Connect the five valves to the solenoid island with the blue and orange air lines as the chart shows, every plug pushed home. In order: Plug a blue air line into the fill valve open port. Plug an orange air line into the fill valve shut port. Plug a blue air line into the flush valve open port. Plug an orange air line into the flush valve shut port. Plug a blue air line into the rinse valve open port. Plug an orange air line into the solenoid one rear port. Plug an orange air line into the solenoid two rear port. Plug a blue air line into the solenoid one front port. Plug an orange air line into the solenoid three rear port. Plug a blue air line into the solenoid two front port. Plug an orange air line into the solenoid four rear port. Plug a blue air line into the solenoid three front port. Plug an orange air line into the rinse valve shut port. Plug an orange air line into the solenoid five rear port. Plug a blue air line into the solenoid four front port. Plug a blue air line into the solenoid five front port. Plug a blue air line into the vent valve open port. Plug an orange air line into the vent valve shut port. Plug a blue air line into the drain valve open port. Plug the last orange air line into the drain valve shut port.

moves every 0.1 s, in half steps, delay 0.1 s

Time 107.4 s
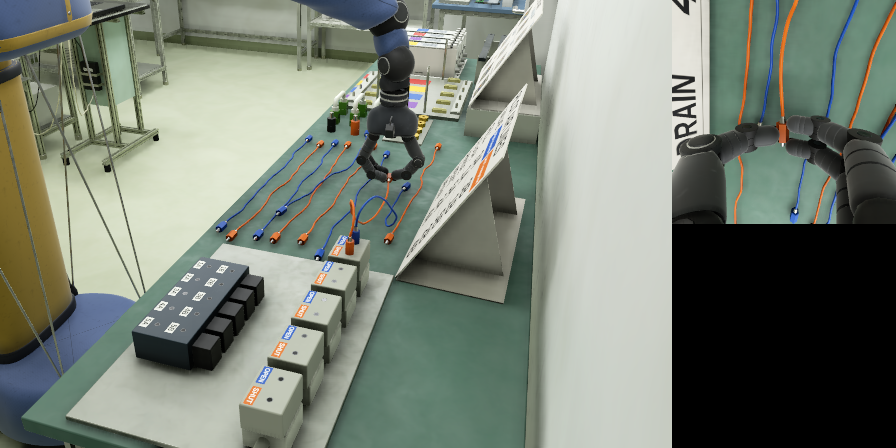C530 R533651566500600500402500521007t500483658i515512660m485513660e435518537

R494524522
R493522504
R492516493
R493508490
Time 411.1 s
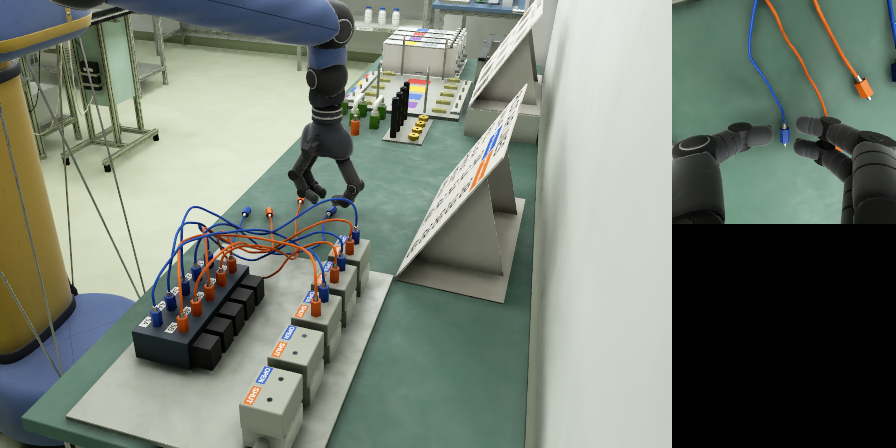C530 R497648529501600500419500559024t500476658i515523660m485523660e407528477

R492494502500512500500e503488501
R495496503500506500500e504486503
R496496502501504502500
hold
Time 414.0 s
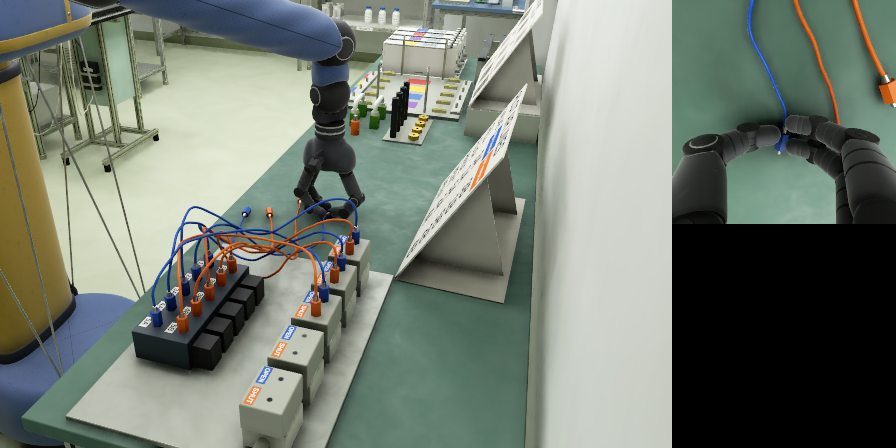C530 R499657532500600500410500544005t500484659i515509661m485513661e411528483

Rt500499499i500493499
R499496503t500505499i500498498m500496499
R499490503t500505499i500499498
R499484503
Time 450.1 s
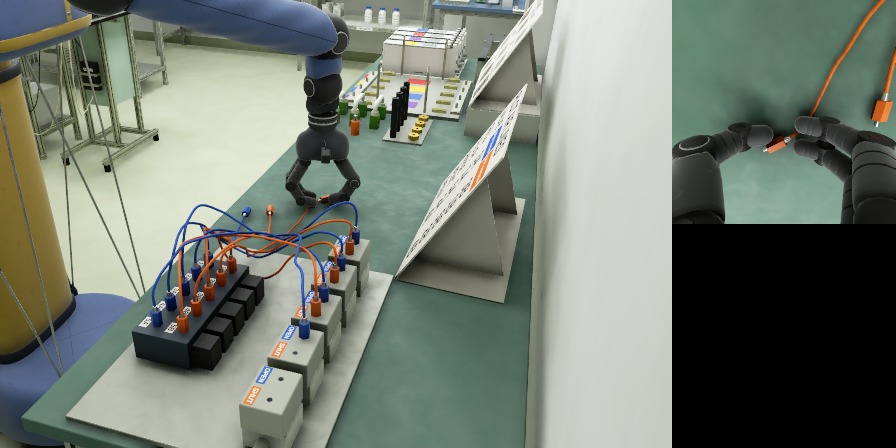C530 R495656544500600500400500496024t500476659i515522660m485523660e412531485

R499478503500502500500
R499476503500512500500
R496476502500522500500
R496478505500536500500e503490501
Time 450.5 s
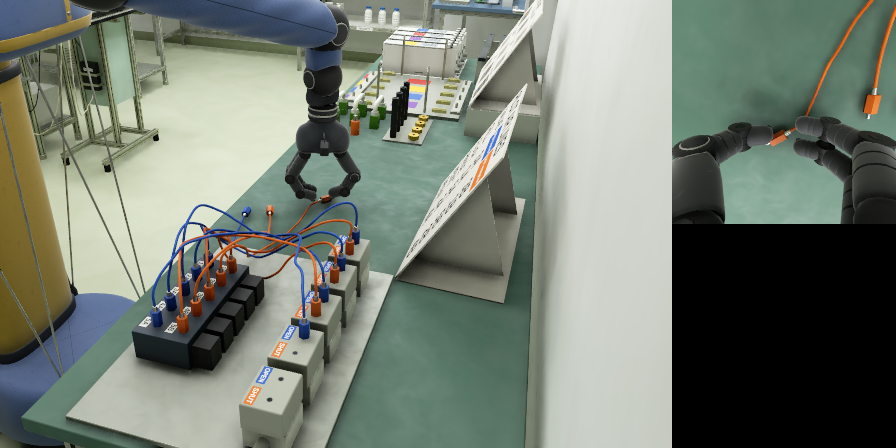C530 R495651544500600500400500505024t500476659i515522660m485523660e411530484

R495478507500546500500e506478503
R494480510500546500500e504486503
R493482508500538500500e500498500
R492488507500526500500e504494503
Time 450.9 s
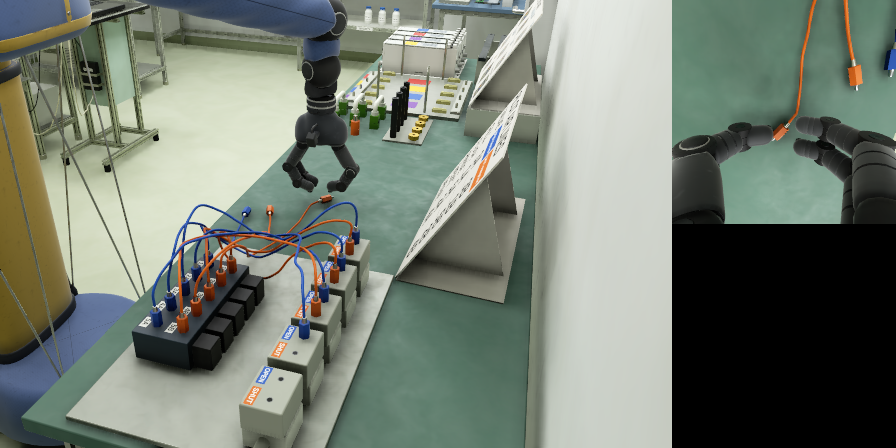C530 R494648545500600500407500536024t500476659i515522660m485523660e411526483

R492490507500516500500e504490503
R494492506e508484507
R497494504500504500500e509486509
R500494504
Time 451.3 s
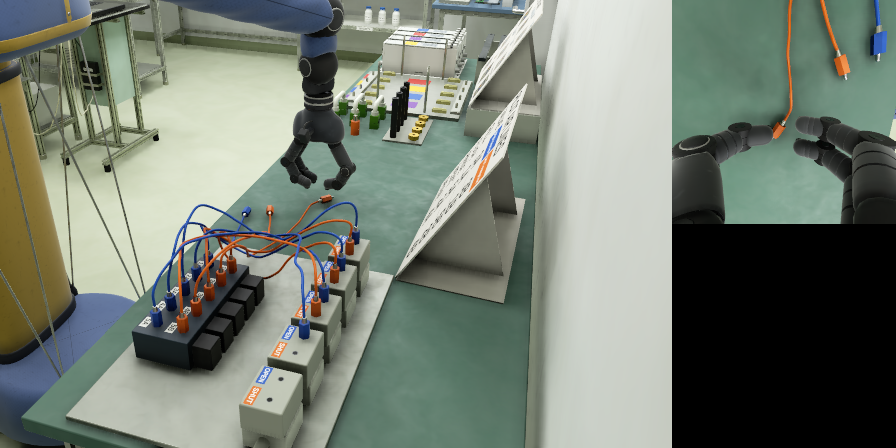C530 R493647545500600500410500544024t500476659i515522660m485523660e412522484

R497496504
hold
hold
hold
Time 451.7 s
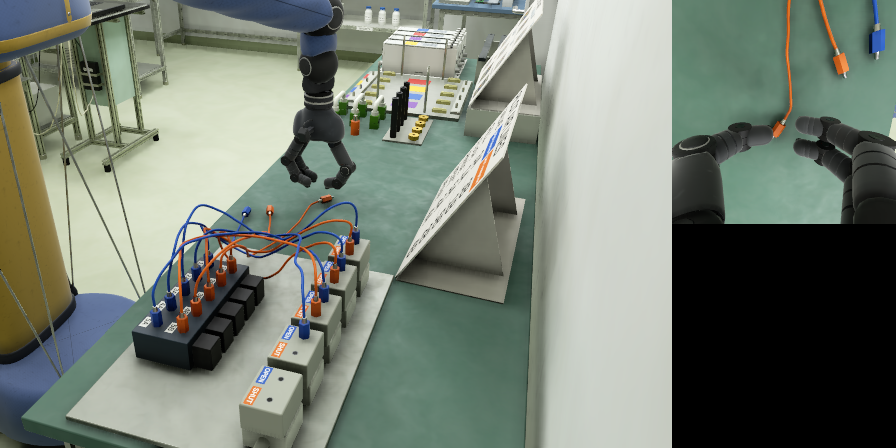C530 R493647546500600500410500544024t500476659i515522660m485523660e412522483

R500502504500510500500t500501500m500499500
R503508505500522500500i500499500
R503510505500528500500
R502510504500530500500
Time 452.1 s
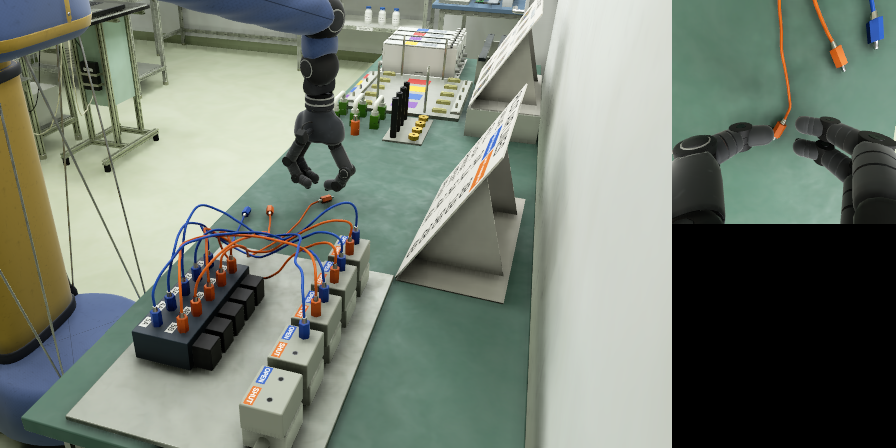C530 R494648546500600500417500555023t500477659i515522660m485522660e412525484

R502508504500532500500
R500508504500532500500
R500508504500532500500
R502510504500530500500
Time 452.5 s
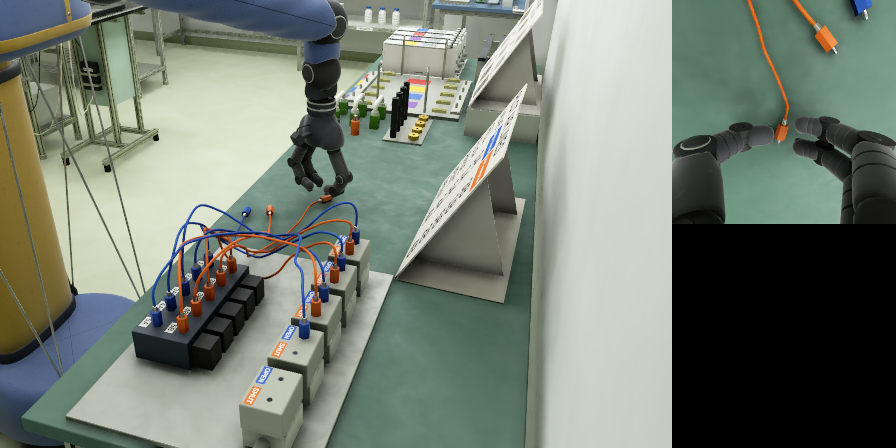C530 R494651546500600500432500574022t500477659i515521660m485522660e412529485

R502514504500524500500
R499520503500516500500
R499520503
R499516503500502500500
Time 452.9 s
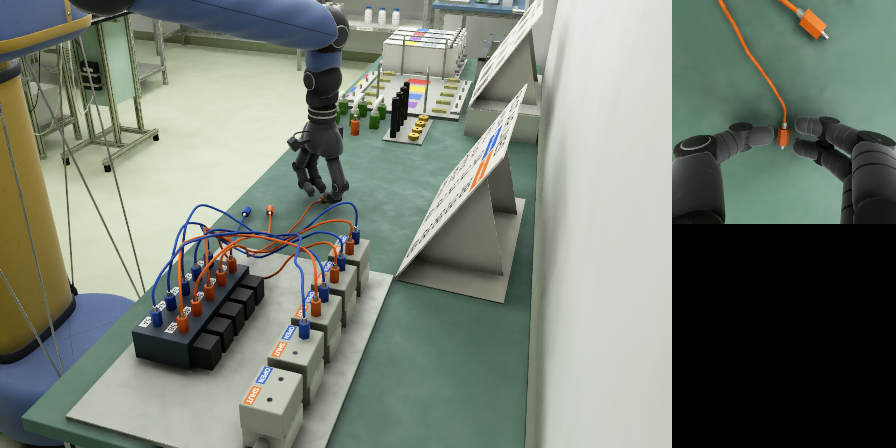C530 R495655547500600500442499582022t500477659i515521660m485522660e412533486

R497510504
R497506504
hold
hold
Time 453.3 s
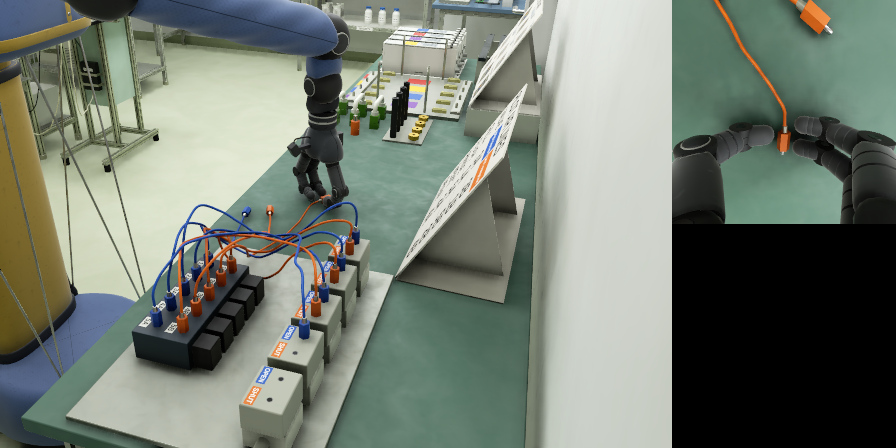C530 R495657547499600500442499582022t500477659i515521660m485522660e412534487

Rt500504500i500496500m500496500
Rt500505500i500495500m500495500
Rm500495500
Rt500504500i500495500m500495500
Rt500503500i500495500m500495500
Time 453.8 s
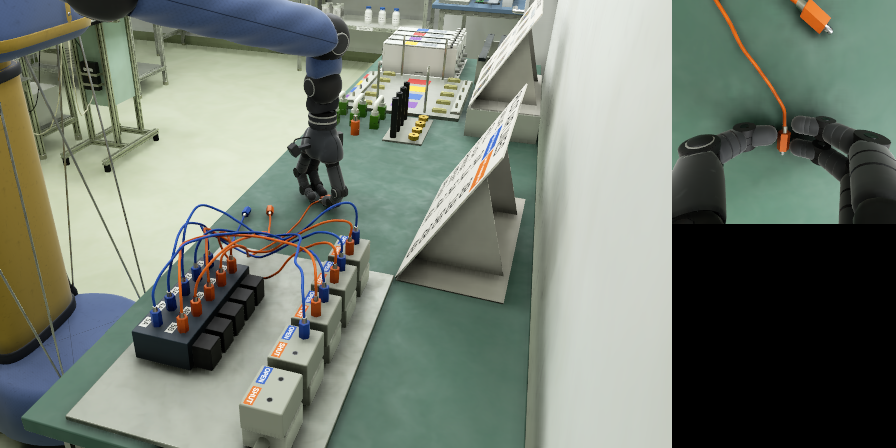C530 R495657547499600500442499582013t500481659i515517660m485517660e412534487

Rt500504500i500495500m500495500
Rt500499499i500495500m500500499
Ri500495500m500501499
Ri500495500
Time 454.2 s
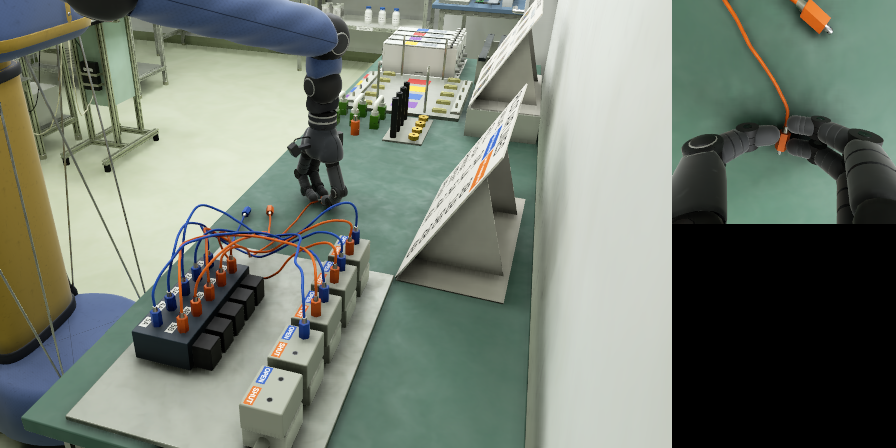C530 R495657547499600500442499582008t500482659i515511660m485515660e412534487

Rt500499500i500495500
Ri500495500
Ri500498500
Rt500507497i500496497m500496498
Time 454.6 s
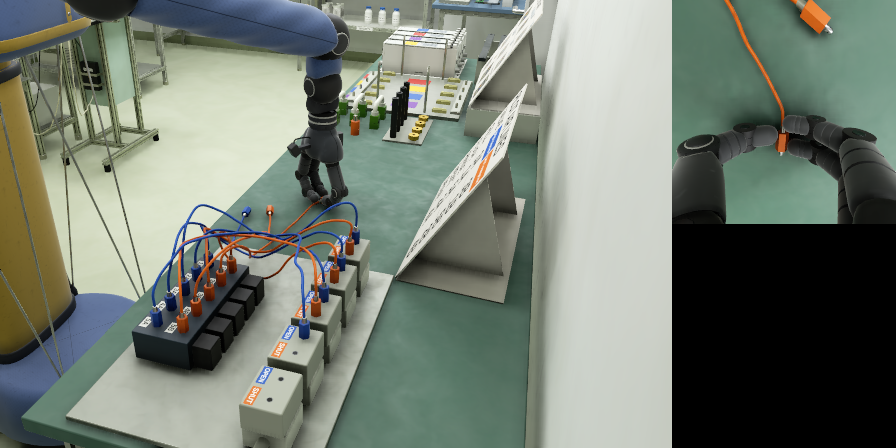C530 R495657547499600500442499582008t500481659i515507661m485515660e412534487

Rt500508497i500496497m500495498
hold
R498492501t500506497i500495497
R498484501t500507497m500495499
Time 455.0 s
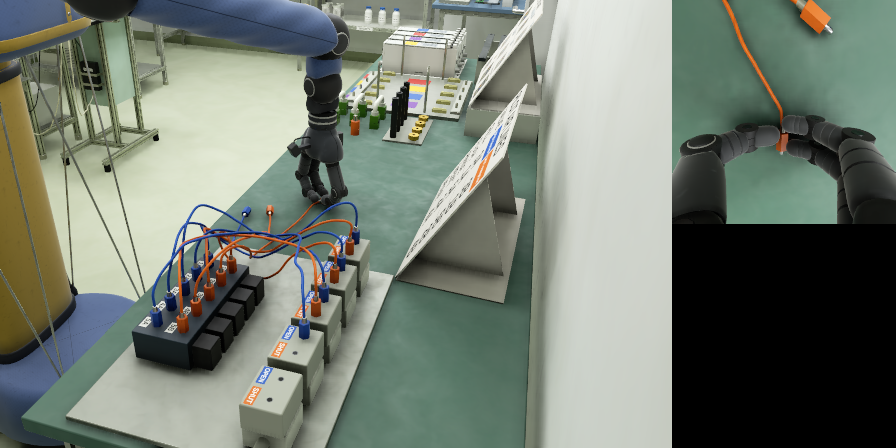C530 R495657547499600500442499582004t500484658i515507660m485514659e412534486

R499476503i500494497
R499470503t500508496m500494498
R498474501i500493496e506484503
R498480501t500509495i500492496m500493497
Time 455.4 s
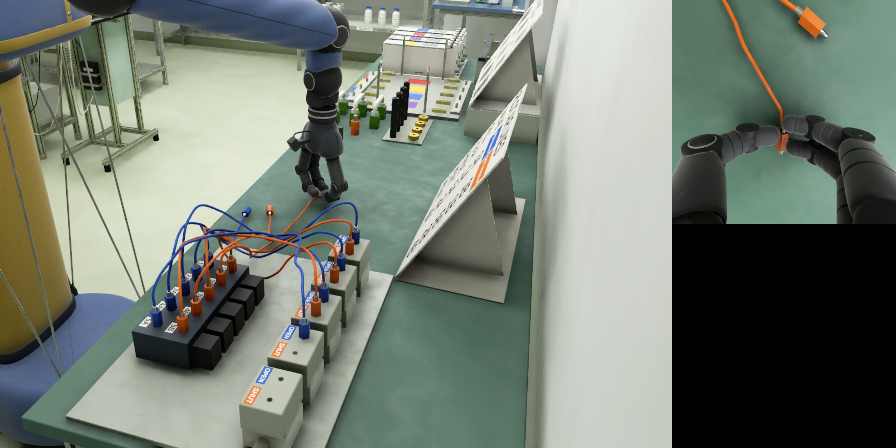C530 R495652547500600500442499582004t500484659i515507661m485513660e412530486

R499488503t500510495
hold
R498496501t500511494i500491494m500492496
hold
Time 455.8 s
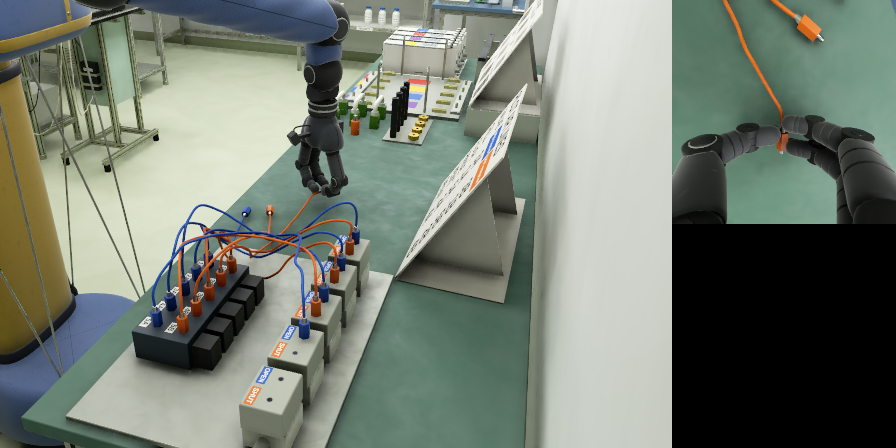C530 R495651547499600500442499582003t500484659i515507661m485513660e412529485

Rt500512493i500490494m500491496
hold
R498494501499500498500t500513492i500489493m500490495
R495476496499502494500
R491454487502504487500
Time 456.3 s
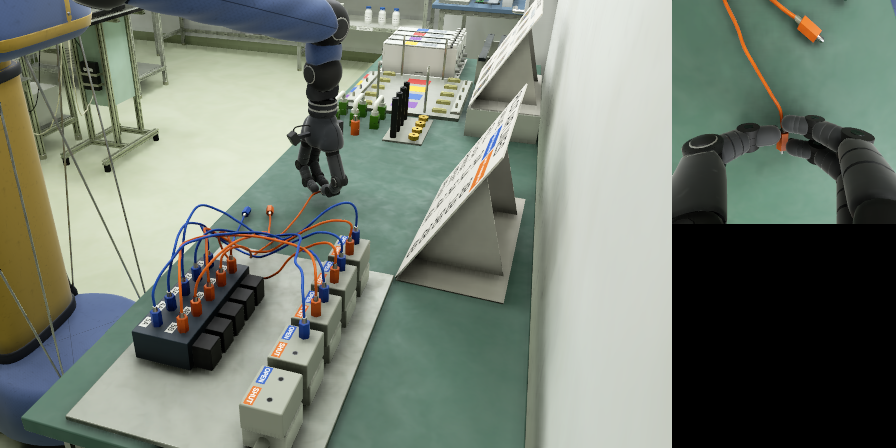C530 R495650546500600500442500582003t500485659i515506661m485513660e411528484

R488430477504512482500
R486416469505522477500t500514491i500487492m500488494
R484404463511534474500t500514492i500488493m500489495
R481404453514544472500t500515490i500487492m500488494e411478403
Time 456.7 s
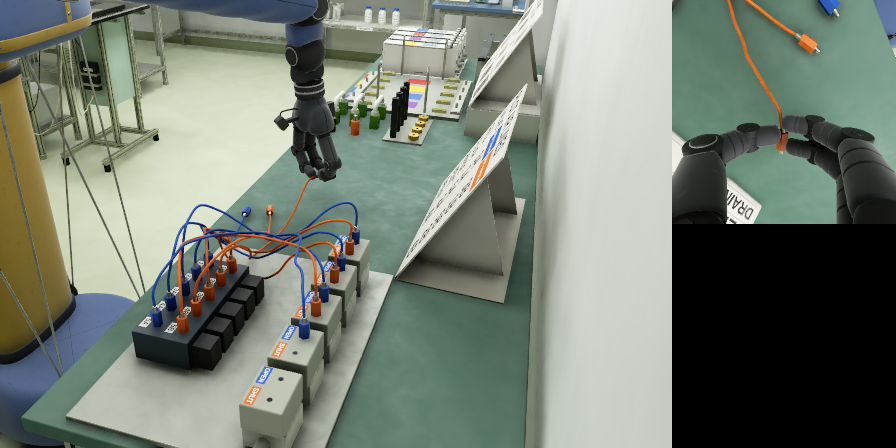C530 R493635541516599502453506588003t500484659i515506661m485513660e398523467

R479408445520554471500t500516490i500486492m500487494
R479420441526562472500i500486491m500487493
R479434432532566476500t500517489m500486493
R480444429538568477500t500518489i500485491
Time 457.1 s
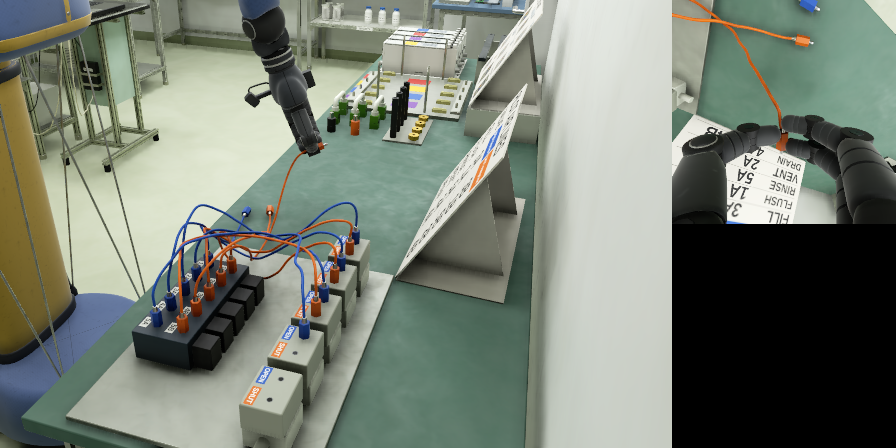C530 R489617528538592505494497600002t500485659i515506661m485513660e376522448

R478456426541572480500t500518488i500485490m500485492e378522427
R479462425546572480500e380520438
R479468425549570482500t500519487i500484489e379522445
R479474423555570484500e378522452
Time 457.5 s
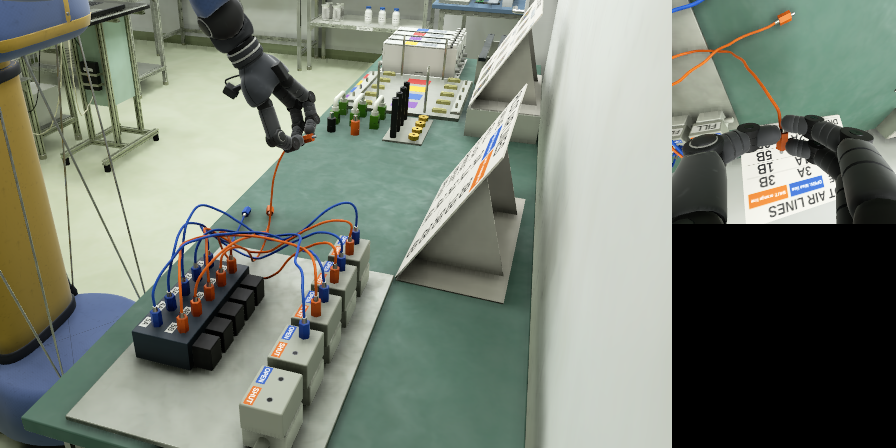C530 R485607512555583508542465584002t500485660i515506661m485513660e351525435

R479476425559568484500
R482480425559566484500
R482482425562562484500
R484484424567560484500
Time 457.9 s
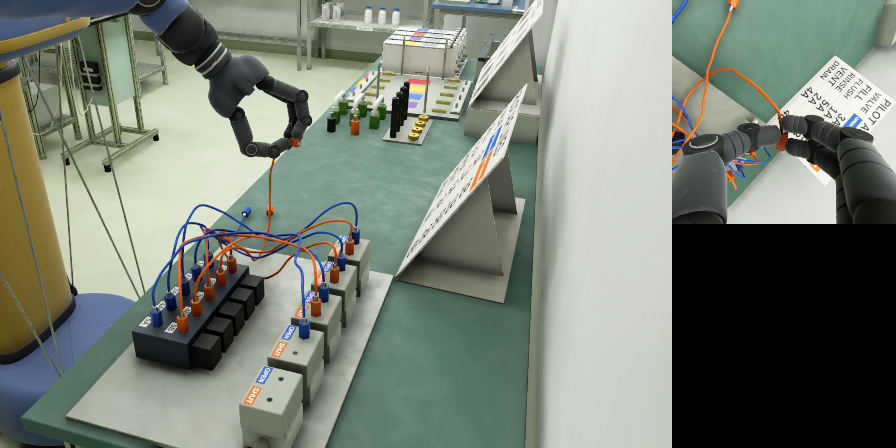C530 R481602496568572510567433532002t500485660i515506661m485513660e327529428

R485484422569558485500
R485486422571554484500e404502486
R487488418570550482500e410500490
R488492415572546481500e419502494
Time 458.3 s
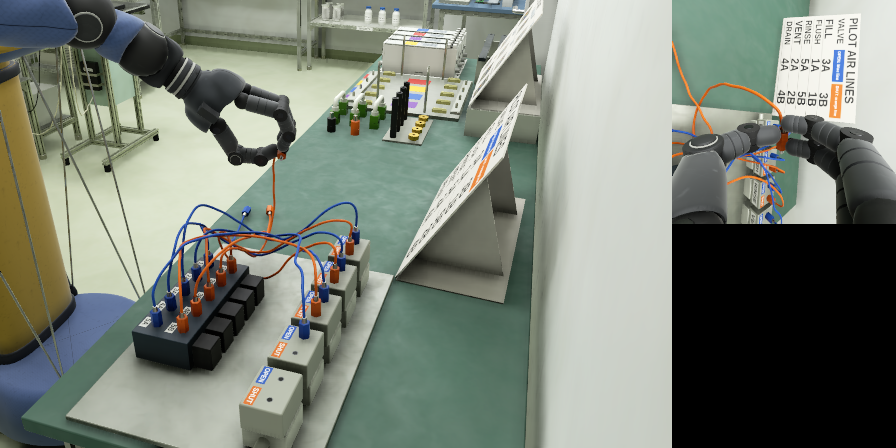C530 R478599479580559512559427466002t500485660i515506661m485513660e308530425

R490496414574540480500e430504497
R492498411575536479500e443506499
R497500406573530479500
R499504402569524476500
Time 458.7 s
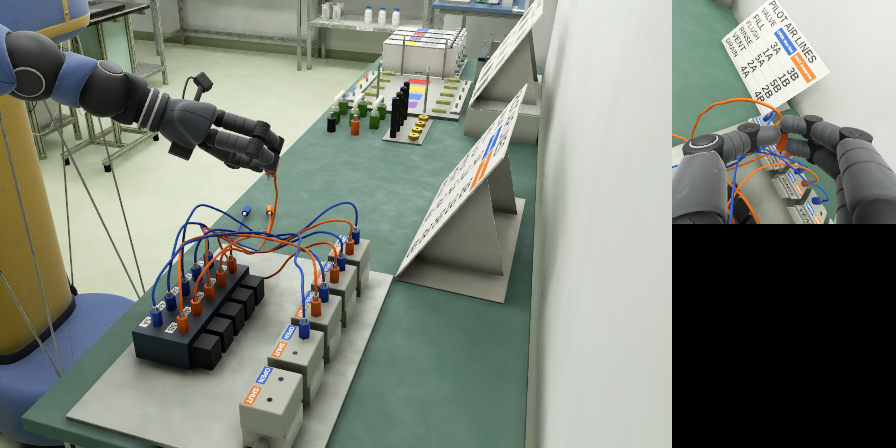C530 R477598460590541513533454418001t500485660i515505660m485513660e295530425

R500510395562518475500
R503514389553514476500
R509518386541510475500
R512524384531506477500e529552512
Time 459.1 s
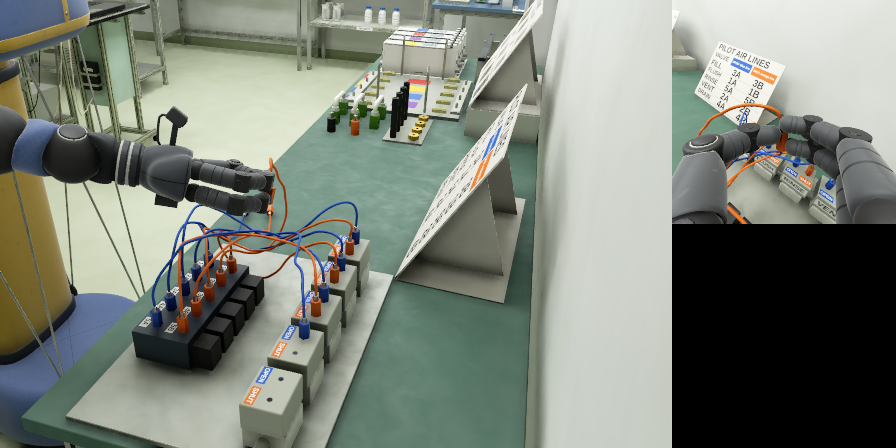C530 R478599436597519515517490402001t500485660i515504660m485513660e294537426

R516528382518502479500e546558514
R521534384507502483500e558568519
R526546397501502486500e563584527
R530554413500502488500e564602538
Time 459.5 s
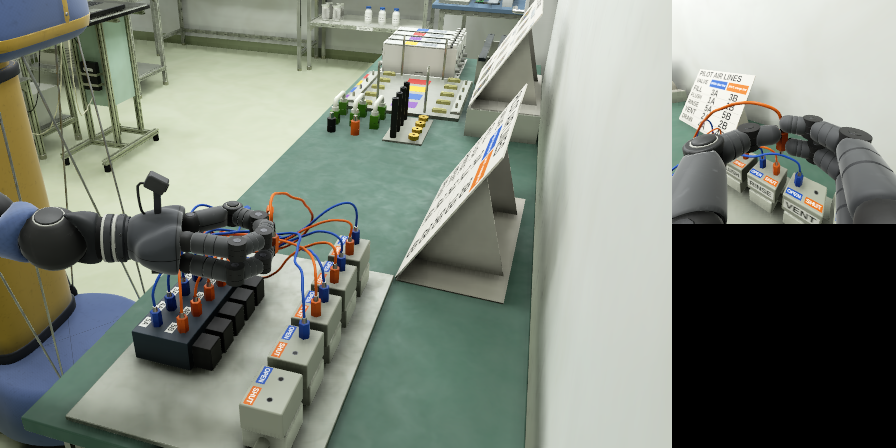C530 R482606411599504516516499401001t500485660i515504660m485513660e304549429

R530564447e558606544
R528566480498504496500e549594544
R518550499499504498500e535568535
R507534505e522546524
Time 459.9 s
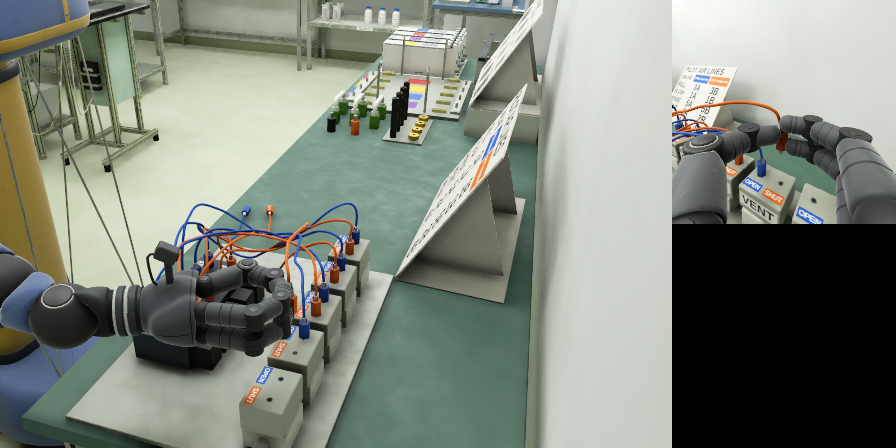C530 R488619401599500515515498401001t500485660i515504660m485513660e312566437

R500518504e514530517
R500508504t500518488i500487492e512526514
R502504504t500515491i500489494m500488494e511520512
Re510518510
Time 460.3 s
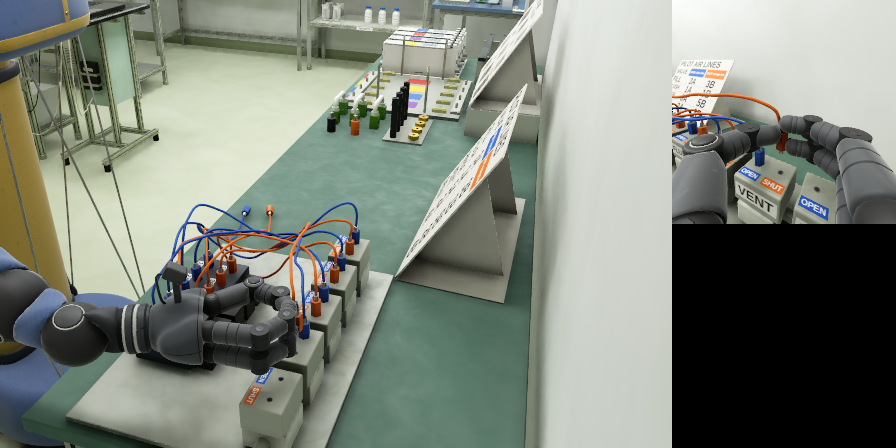C530 R488623401599500514514498401001t500485660i515504660m485513660e313570439

hold
Re507514508
hold
hold
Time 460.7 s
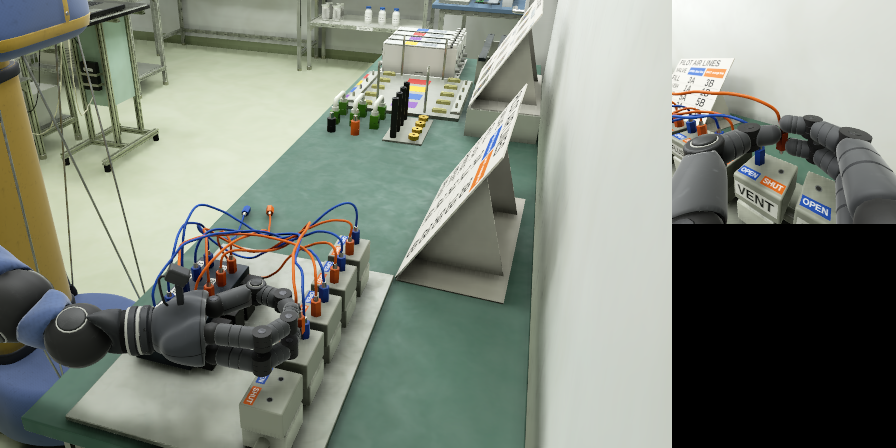C530 R489623401599500514514499401001t500485660i515504660m485513661e313572439

hold
R488510500496500497500e505522513
R481524499494500497500e502534520
R485524501495500498500t500516490i500488493m500487493e508532519
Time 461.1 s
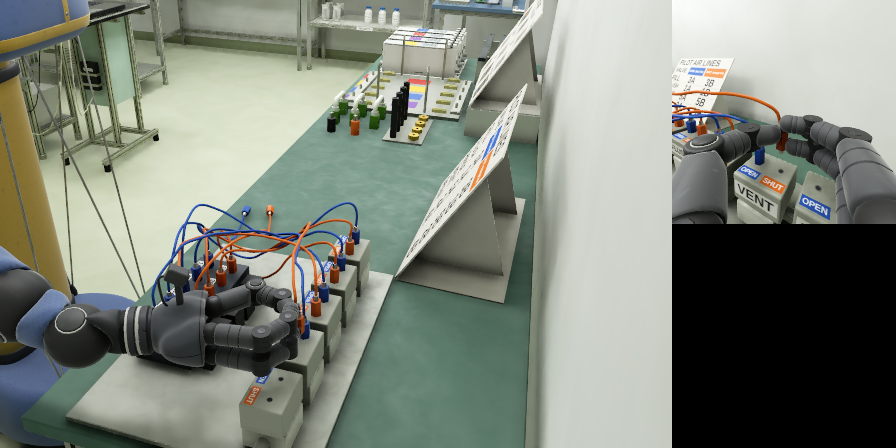C530 R487625400599499514514497401001t500485660i515504660m485513661e312575441

R497514504t500515491i500489494m500488494e517522514
R505506504
R506504503t500515490
R506500503
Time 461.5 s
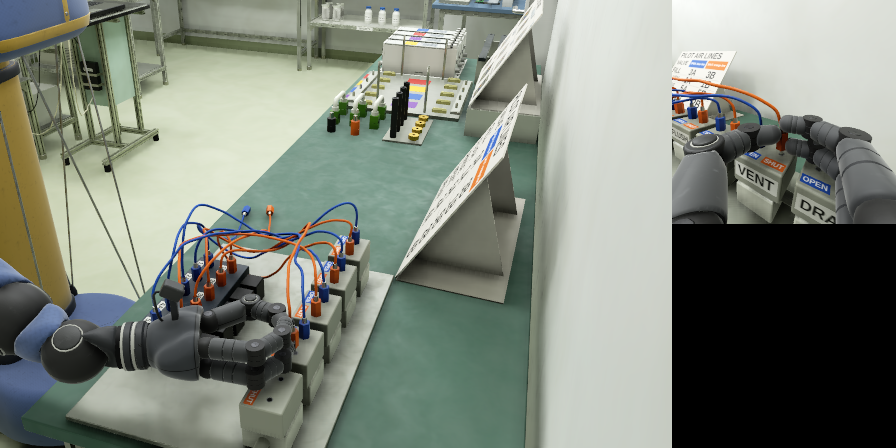C530 R487629401599499514514495401001t500485660i515504660m485513661e313577442

R505500504
R502502504t500516490i500488493m500487493
R497506504t500515490
R497508504t500517489i500487492m500486493
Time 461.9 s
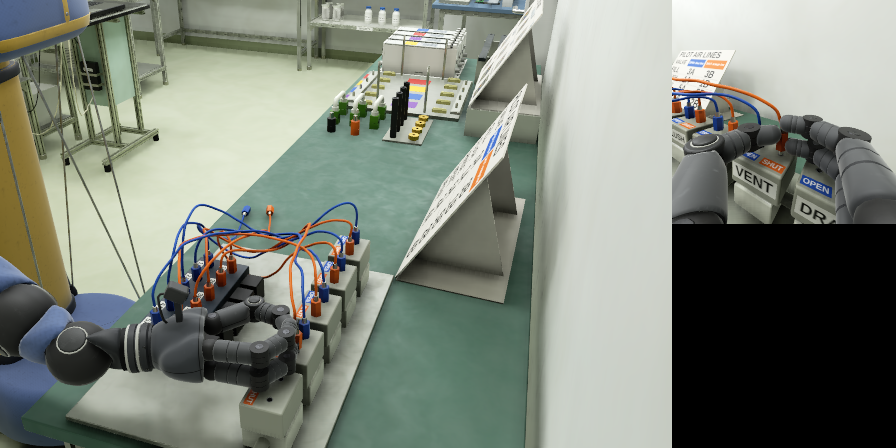C530 R488630401599499514514495401001t500485660i515504661m485512661e314578443

R496508502t500519487i500486490m500485491
Rt500520486i500484489m500483490
hold
hold
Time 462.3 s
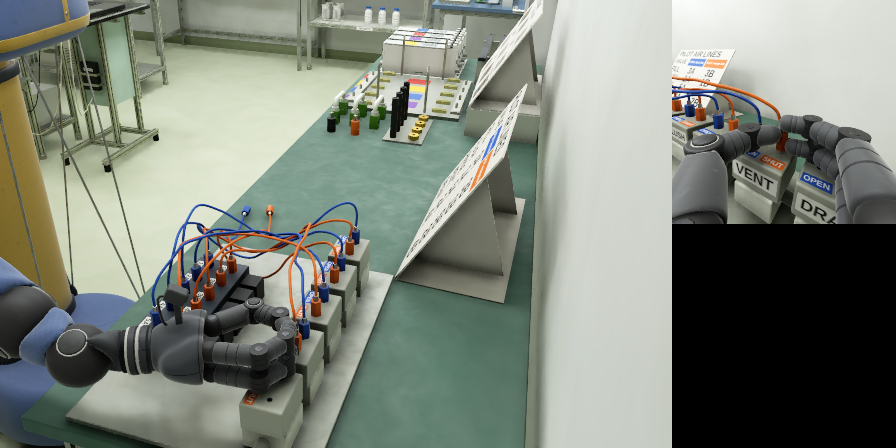C530 R488630401599499514514495401001t500485660i515504661m485512661e314578443

R496510502
R496516502
R498520501
R498524501
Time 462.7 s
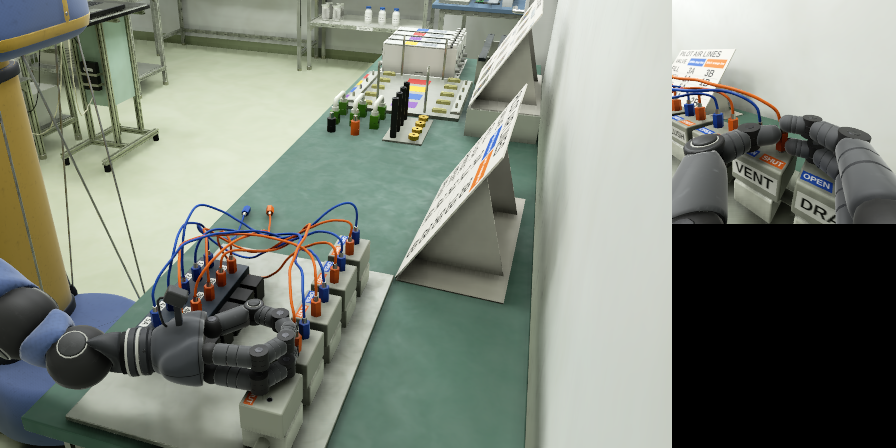C530 R488631400599498514514495401000t500485660i515504661m485512661e316579444

hold
hold
R498510501
R496504502
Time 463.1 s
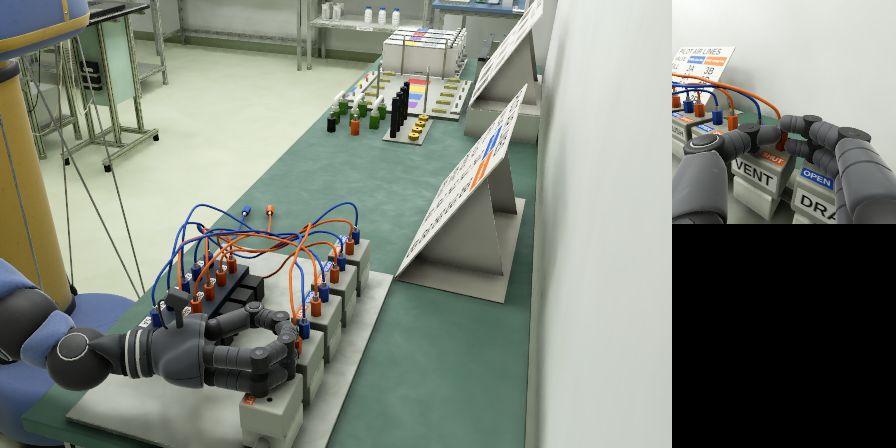C530 R488632400599499514514494401000t500485660i515504661m485512661e316579444

R496500502
R496498502
R497498504
hold
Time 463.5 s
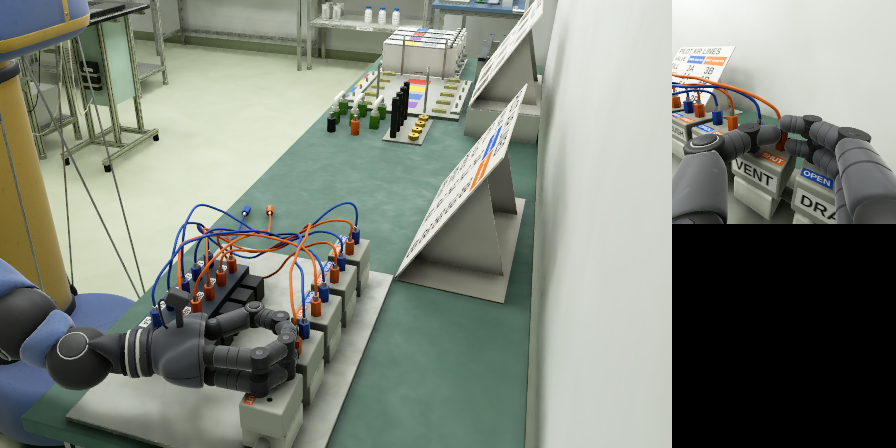C530 R488632400599500514514495401000t500485660i515504661m485512661e315578443

hold
Rt500518487i500488491m500486491
Rt500508494i500500496m500496496
R496496502t500496497i500512499m500506498
R496496502t500491499i500512499m500510500
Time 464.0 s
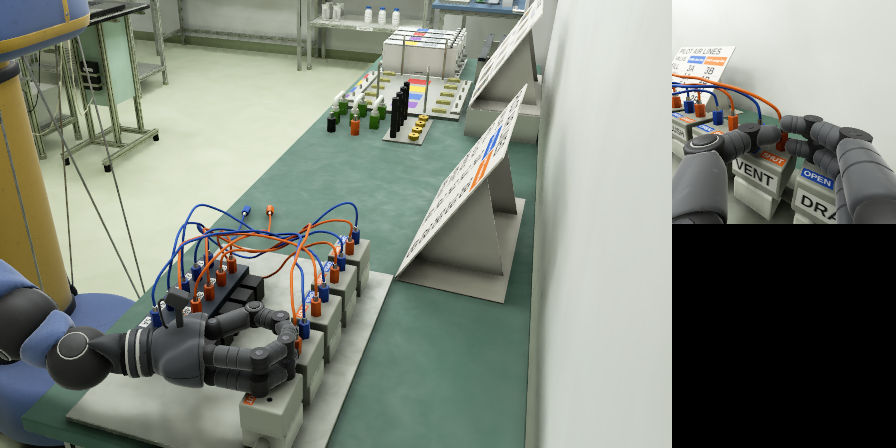C530 R488632401599499514514494401004t500485659i515508660m485514660e315578443

Rt500489500i500517500m500511500
Rt500493501i500511501m500509501
Rt500498500i500506500m500506500
Ri500501500m500504500
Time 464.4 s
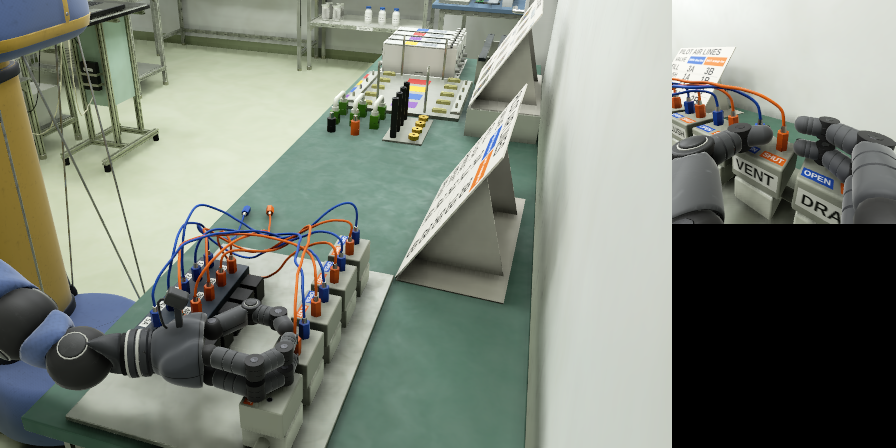C530 R488632400599499514514495401026t500475659i515523660m485524660e314579443

Rt500501500
R497496504m500501500
hold
R498494505m500499500
R497494506m500498501
R493494504
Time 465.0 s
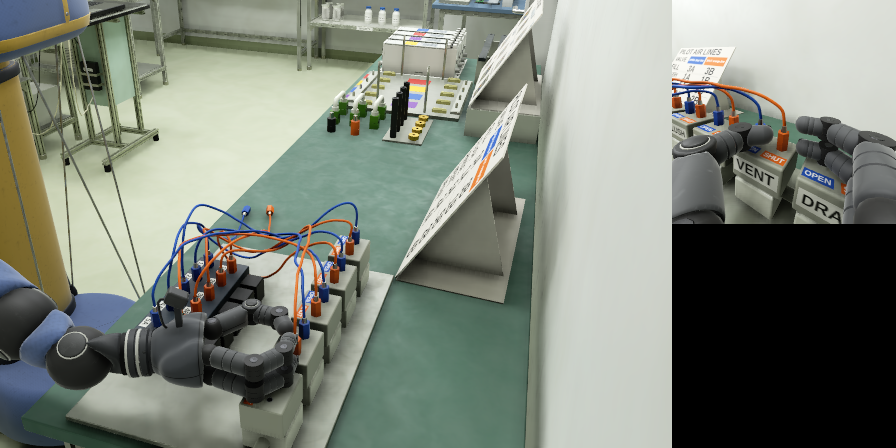C530 R488632401599499514514495401026t500476659i515523660m485526660e314578443

Rm500497500
R495494503
hold
hold
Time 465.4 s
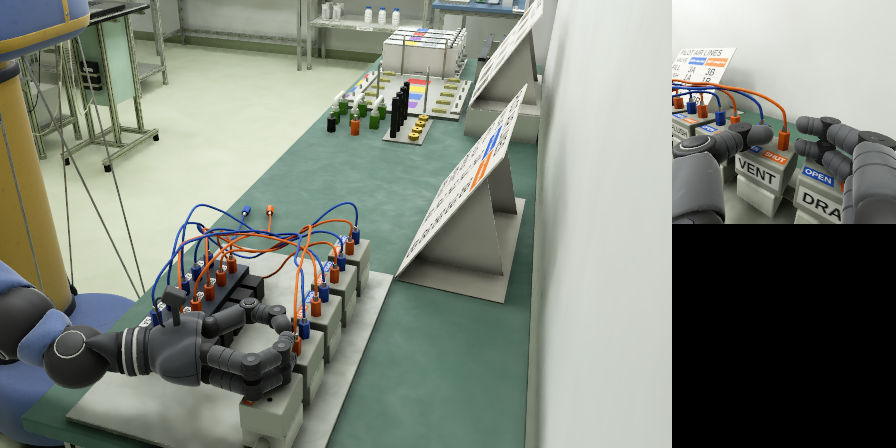C530 R487631401599499514514495401024t500476659i515523660m485523660e313578443

hold
R482490501
R462484498
R438476495e453480485
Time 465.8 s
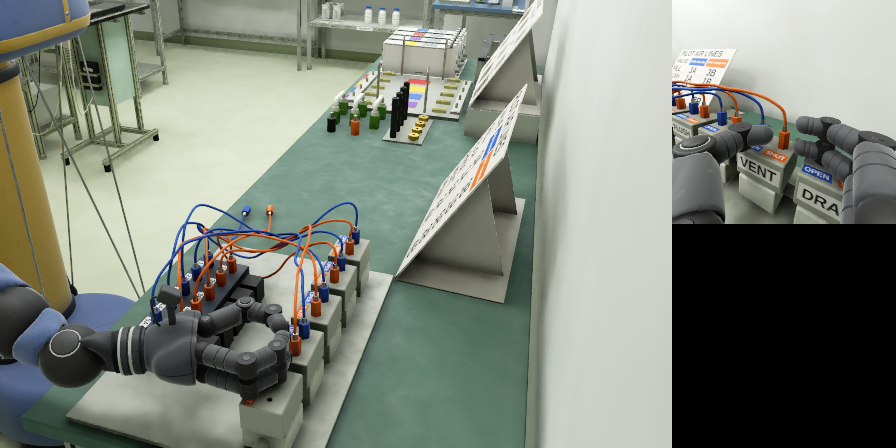C530 R483630400599499514514495401024t500476659i515523660m485523660e309577442

R426462497
R431436508491498505500
R446412522482498512500
R466398539467496518500
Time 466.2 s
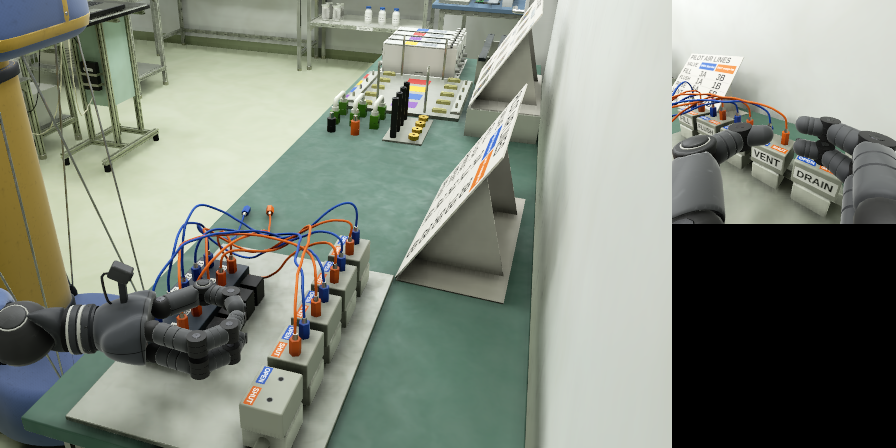C530 R469619402599504514514490402024t500476659i515523660m485523660e292562434

R482404555452494524500
R492420568445490528500
R491438580439484531500
R488458586438478532500
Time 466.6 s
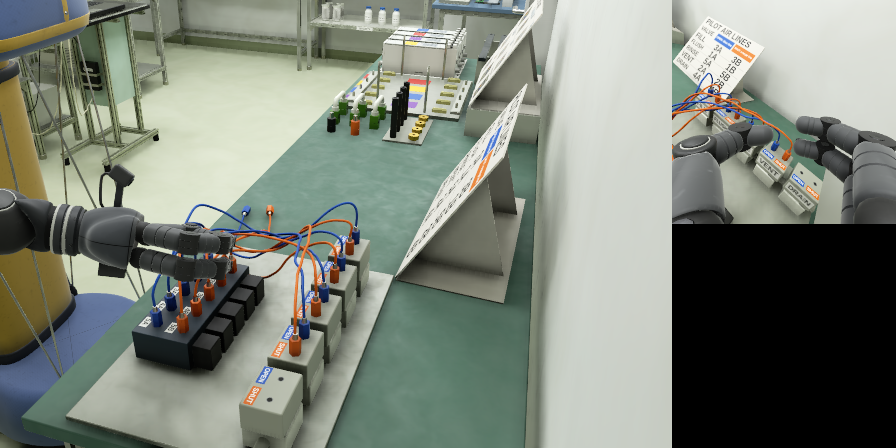C530 R467603415595529513525457413024t500476659i515523660m485523660e283537427

R488470586436474533500
R490480585436470533500
R491484584436464533500
R492488582436458533500
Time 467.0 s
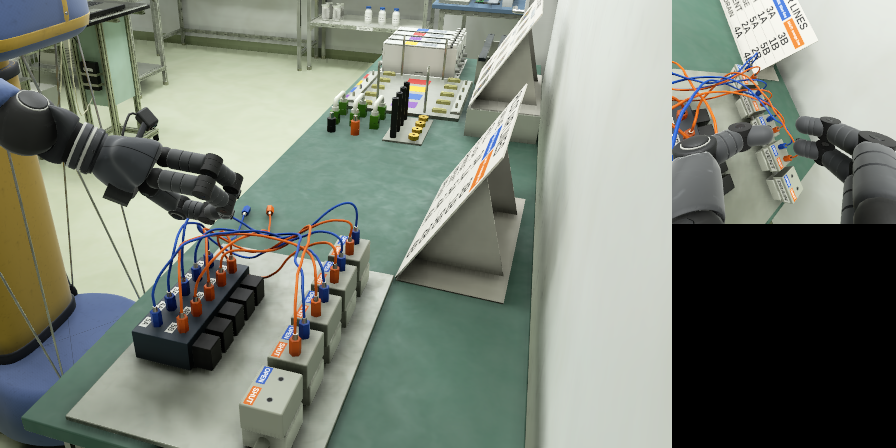C530 R464599433583555512553432449024t500476659i515523660m485523660e285529425

R494492581438454532500
R494494581439448531500
R494494576442444532500
R495494575445438532500e603512505
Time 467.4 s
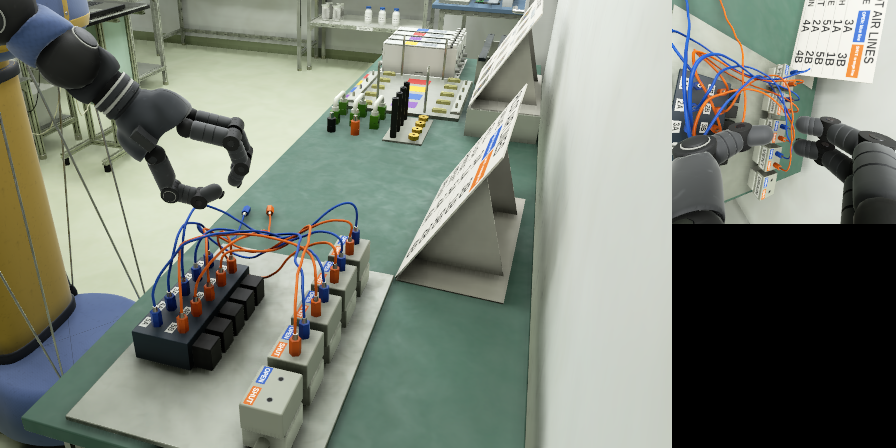C530 R462599449565576509576435506024t500476659i515523660m485522660e298532425

R498496576447434531500e612510510
R498498576451430531500e617506514
R495500575457430530500
R498498567464434526500
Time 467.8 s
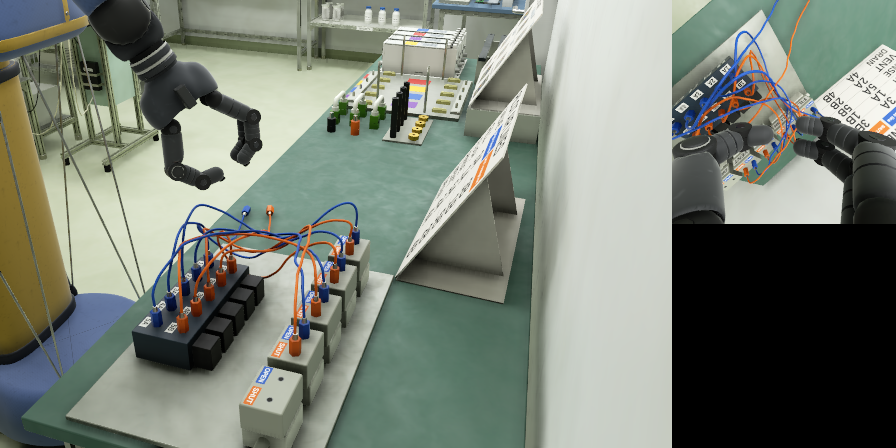C530 R461600464544590506568462563024t500476659i515523660m485522660e320533427

R497500561472440524500
R498500556476446522500e588484520
R497500554481450519500e577458515
R497498549485454518500e566440512
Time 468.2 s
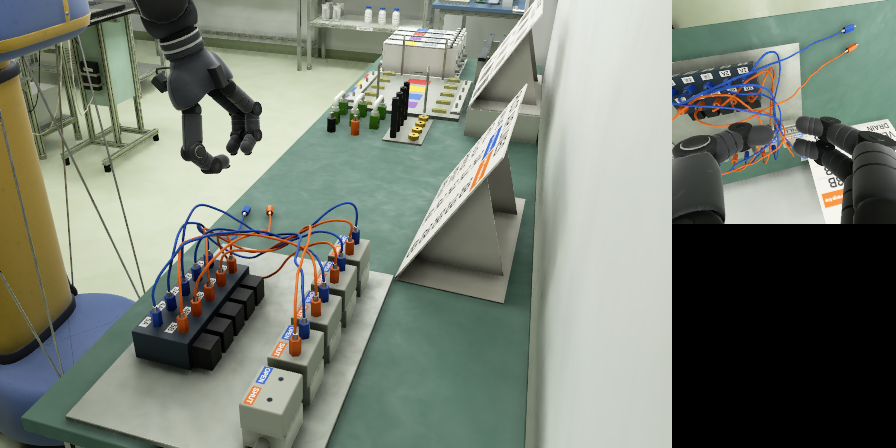C530 R460601475528596504539485591024t500476659i515523660m485522660e338528430

R496500548486456517500e565436515
R495502550487450518500e564434517
R496502559488440520500e578430526
R496502568486434521500
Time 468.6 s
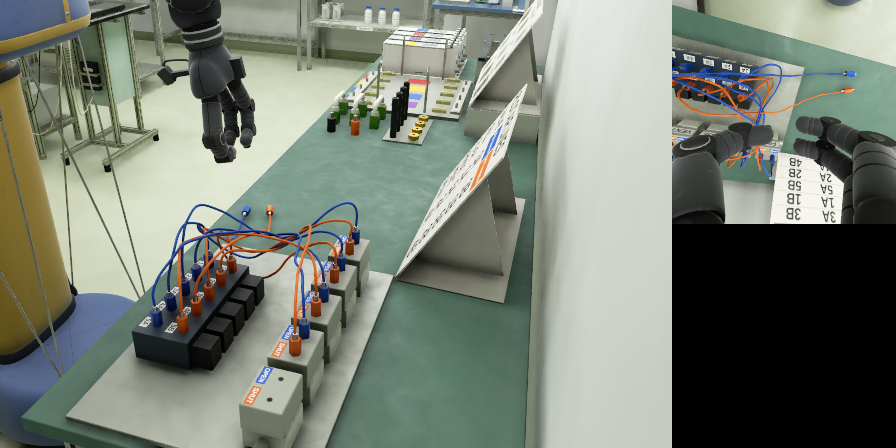C530 R459602486514599502502497600024t500476659i515523660m485522660e352514434

R492506577488426520500
R490512585493420520500
R490518590496416514500e576412547
R491526592497418506500e563390545
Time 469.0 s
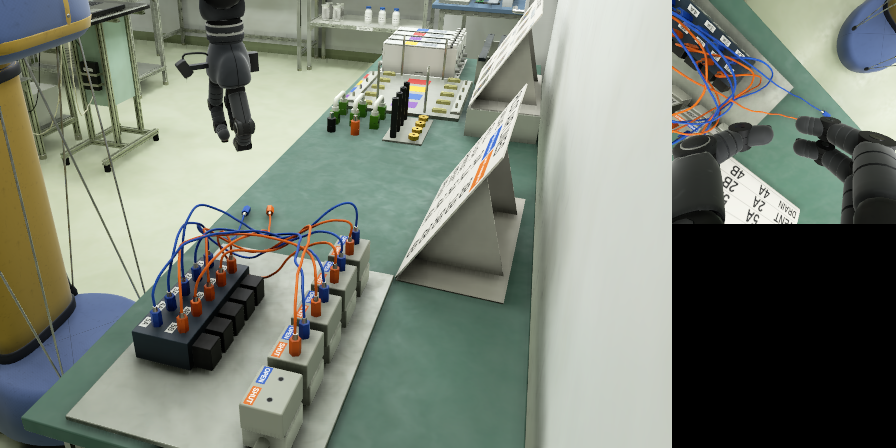C530 R457605502500600500447500585024t500476659i515523660m485522660e369500443

R487534589498420501500e558410548
R485550586500422500500e548464538
R487564576503426501500e544512531
R489580568503434501500e546540530
